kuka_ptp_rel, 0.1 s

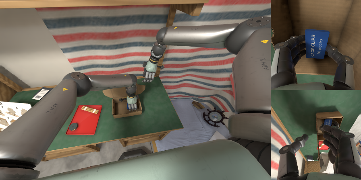R joints 112 33 -120 84 -60 29 -36, 619 -176 1016, 1 26 -96, -100 -1 -1, 40, tips 0 -30 145, 23 28 147, 0 28 147, -23 28 146. L joints 83 -6 -117 64 -64 5 -18, 534 -55 788, 0 0 -100, 100 -2 0, 50, tips 0 35 145, 23 -33 147, 0 -33 147, -23 -33 147. Torso joints 762. Base. Head -10 50. Camera 133 -15 1484, 63 -11 -77, -17 -99 0

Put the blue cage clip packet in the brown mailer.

R: GRIP(39.7)
L: PTP_REL {A1 -0.75, A2 -0.43, A3 -0.49, A4 -1.19, A5 0.54, A6 0.04, A7 -0.52}
L: GRIP(35.3)
